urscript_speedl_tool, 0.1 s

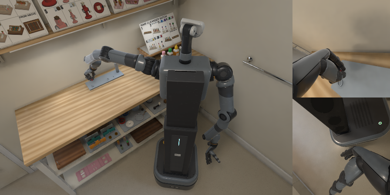R 449 1430 641, 26 46 -85, -48 82 30, 96, tips 17 -13 122, 29 106 123, 6 107 125, -18 107 121. L -580 973 1265, 0 100 0, 99 0 -13, 2, tips 17 -37 123, 24 -53 124, 6 -58 124, -14 -43 56. Base. Camera 1896, -5 70 71, 100 8 0

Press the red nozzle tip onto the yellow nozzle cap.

speedl(in_tool([0.000, 0.000, 0.000, 0.00, 0.00, 0.00]), a=5) # right
rq_move(0) # right
set_thumb([0.000, 0.000, 0.000]) # right
set_index([0.000, 0.000, 0.000]) # right
set_middle([0.000, 0.000, 0.000]) # right
set_ring([0.000, 0.000, 0.000]) # right
speedl(in_tool([0.100, 0.186, -0.042, 0.00, 0.00, 0.35]), a=5) # left
rq_move(255) # left
set_thumb([0.000, 0.000, 0.000]) # left
set_index([0.000, 0.000, 0.000]) # left
set_middle([0.000, 0.000, 0.000]) # left
set_ring([0.000, 0.000, 0.000]) # left
set_base([0.000, 0.000, 0.00])
